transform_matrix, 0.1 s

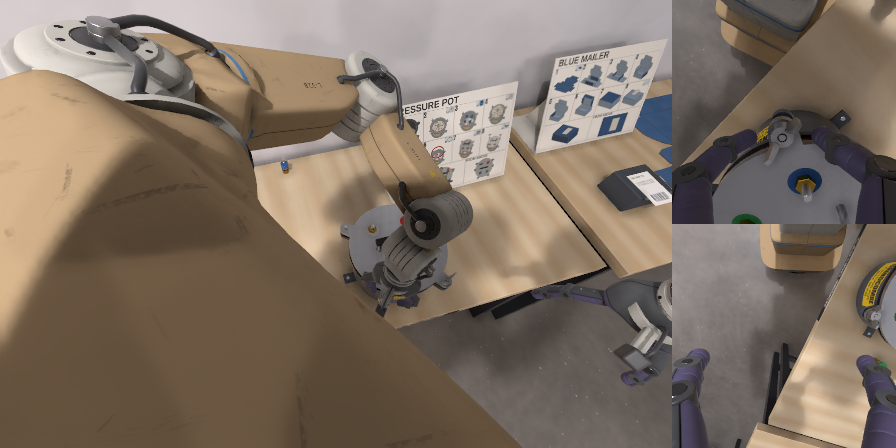R 399 -94 348, 0 0 -100, 0 100 0, 126, tips 0 -74 146, 0 74 147. L 251 142 167, 0 0 -100, -47 89 0, 48, tips 0 33 146, 0 -32 146. Base. Head 55 60. Camera 55 55 804, 28 41 -87, 82 -57 0
right matrix: -1.000 0.000 -0.002 0.399 0.000 1.000 -0.001 -0.094 0.002 -0.001 -1.000 0.348; gripper: 0.126; thumb: 0.000 -0.074 0.146; index: 0.000 0.074 0.147
left matrix: -0.885 -0.465 -0.004 0.251 -0.465 0.885 0.000 0.142 0.003 0.002 -1.000 0.167; gripper: 0.048; thumb: 0.000 0.033 0.146; index: 0.000 -0.032 0.146
base: 0.000 0.000 0.000
head: 0.959 1.046

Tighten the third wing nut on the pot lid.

right matrix: -1.000 0.000 -0.001 0.399 0.000 1.000 -0.001 -0.094 0.001 -0.001 -1.000 0.348
left matrix: -0.890 -0.457 -0.002 0.251 -0.457 0.890 0.003 0.141 0.001 0.004 -1.000 0.168; gripper: 0.029; thumb: 0.000 0.022 0.146; index: 0.000 -0.020 0.146
